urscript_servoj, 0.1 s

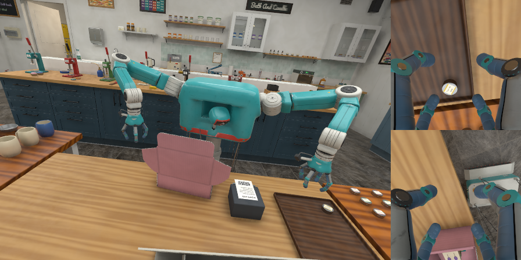R joints 105 98 -115 136 -85 67 106, 310 -369 956, 0 0 -100, -59 81 1, 66, tips 0 -40 123, 39 0 123, 0 40 123, -40 0 123. L joints 53 108 -70 125 -85 65 -104, 308 472 921, 0 0 -100, -70 -72 0, 72, tips 0 43 123, 43 0 123, 0 -43 123, -42 0 123. Torso joints 444. Base. Camera 1019 99 1387, -89 -20 -41, -26 96 9
servoj([1.8368, 1.7074, -2.0033, 2.3654, -1.4917, 1.1637, 1.8525]) # right
rq_move(121) # right
set_thumb([0.000, -0.040, 0.123]) # right
set_index([0.039, 0.000, 0.123]) # right
set_middle([0.000, 0.040, 0.123]) # right
set_ring([-0.040, 0.000, 0.123]) # right
servoj([0.9198, 1.8849, -1.2256, 2.1784, -1.4892, 1.1298, -1.8093]) # left
rq_move(109) # left
set_thumb([0.000, 0.043, 0.123]) # left
set_index([0.043, 0.000, 0.123]) # left
set_middle([0.000, -0.043, 0.123]) # left
set_ring([-0.042, 0.000, 0.123]) # left
set_torso([0.444])
set_base([0.000, 0.000, 0.0000])

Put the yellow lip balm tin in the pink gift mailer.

servoj([1.8366, 1.7066, -2.0032, 2.3646, -1.4917, 1.1635, 1.8525]) # right
set_thumb([0.000, -0.039, 0.123]) # right
set_middle([0.000, 0.039, 0.123]) # right
set_ring([-0.039, 0.000, 0.123]) # right
servoj([0.8764, 1.9084, -1.2511, 2.0763, -1.4503, 1.0811, -1.9150]) # left
rq_move(108) # left
set_thumb([0.000, 0.042, 0.123]) # left
set_ring([-0.043, 0.000, 0.123]) # left
set_base([0.000, 0.000, -0.0003])
